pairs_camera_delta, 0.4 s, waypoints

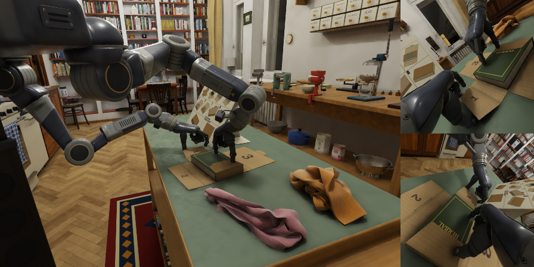R 85 74 791, 5 95 30, -57 -23 79, 55, tips 19 -2 124, 15 92 126, 6 44 71, -10 40 63, -21 40 57. L -9 65 920, 40 90 20, -92 38 13, 37, tips 15 -11 113, 15 -82 115, 7 -44 74, -10 -40 66, -21 -39 59. Base. Camera 368, -4 -95 -32

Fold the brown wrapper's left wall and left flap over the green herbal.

R: position x=+1 y=+6 z=+2 rotation rx=+0.8 ry=-0.5 rz=+0.5 grip=-14 thumb thumb_x=-3 thumb_y=+4 thumb_z=+0 index index_x=+1 index_y=-2 index_z=+0 middle middle_x=+0 middle_y=+0 middle_z=+0 ring ring_x=+0 ring_y=+0 ring_z=+0 little little_x=+1 little_y=+0 little_z=+1 | L: position x=+8 y=-5 z=-17 rotation rx=-0.1 ry=-0.3 rz=+0.3 grip=-1 thumb thumb_x=+0 thumb_y=+0 thumb_z=+0 index index_x=+0 index_y=+1 index_z=+0 middle middle_x=+0 middle_y=+0 middle_z=+0 ring ring_x=+0 ring_y=+0 ring_z=+1 little little_x=+0 little_y=+0 little_z=+0 | base forward=+0 left=-1 turn_left=+0.0
